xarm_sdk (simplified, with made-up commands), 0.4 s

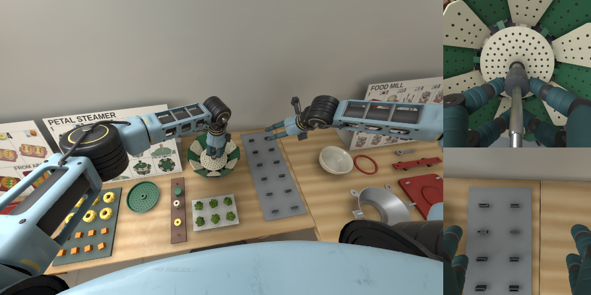R 495 -320 174, 42 2 -91, 4 -100 0, 112, tips 18 -66 131, 19 65 131, -19 65 132, -19 -65 131. L 482 -51 117, 0 0 -100, 88 -47 0, 19, tips 19 17 130, 19 -18 130, -19 -5 127, -19 6 127. Base. Head -9 57. Camera 123 -13 705, 53 -8 -84, -15 -99 0
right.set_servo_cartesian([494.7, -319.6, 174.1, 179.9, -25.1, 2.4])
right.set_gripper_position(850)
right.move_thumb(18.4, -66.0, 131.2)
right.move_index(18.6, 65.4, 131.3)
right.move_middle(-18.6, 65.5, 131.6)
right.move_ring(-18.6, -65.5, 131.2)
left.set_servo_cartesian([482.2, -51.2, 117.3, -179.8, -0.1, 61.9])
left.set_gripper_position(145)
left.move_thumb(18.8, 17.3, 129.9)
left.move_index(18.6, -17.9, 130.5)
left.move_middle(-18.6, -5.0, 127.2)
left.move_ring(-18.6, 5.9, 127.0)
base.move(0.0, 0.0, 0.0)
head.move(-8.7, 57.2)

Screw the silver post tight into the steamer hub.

right.set_servo_cartesian([494.7, -319.6, 174.1, 179.8, -25.1, 2.4])
right.move_thumb(18.4, -65.6, 131.2)
right.move_index(18.6, 66.0, 131.7)
right.move_middle(-18.6, 65.9, 131.4)
right.move_ring(-18.6, -65.9, 131.6)
left.set_servo_cartesian([476.4, -47.1, 114.7, -179.8, 0.1, 40.5])
left.set_gripper_position(32)
left.move_thumb(18.7, 0.9, 123.3)
left.move_index(18.6, 6.5, 119.4)
left.move_middle(-18.6, 8.5, 120.0)
left.move_ring(-18.6, -7.7, 119.8)
base.move(-0.1, 0.2, 0.0)
head.move(-8.6, 57.2)
